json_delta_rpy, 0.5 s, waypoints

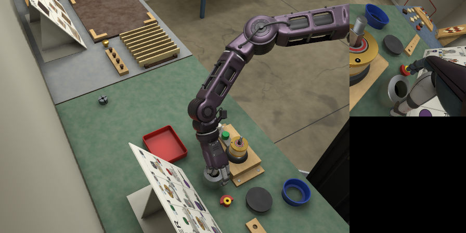R 550 -165 66, 7 1 -100, 1 100 1, 78, tips 13 -6 104, 20 85 105, 6 85 106, -8 33 54, -18 33 48. Base. Camera 873 152 861, -31 -54 -78, -87 50 0

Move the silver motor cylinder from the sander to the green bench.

{"arm": {"position": {"x": -56.4, "y": -14.0, "z": 93.1}, "rotation": {"roll": -0.5, "pitch": 3.0, "yaw": -7.2}, "grip": 0.85, "thumb": {"thumb_x": -0.1, "thumb_y": 5.0, "thumb_z": 0.0}, "index": {"index_x": -0.5, "index_y": -4.9, "index_z": 0.0}, "middle": {"middle_x": 0.0, "middle_y": -4.0, "middle_z": 0.0}, "ring": {"ring_x": 0.0, "ring_y": 0.2, "ring_z": 1.6}, "little": {"little_x": 1.0, "little_y": -1.0, "little_z": 2.2}}, "base": {"forward": 0.1, "left": -0.2, "turn_left": 0.0}}
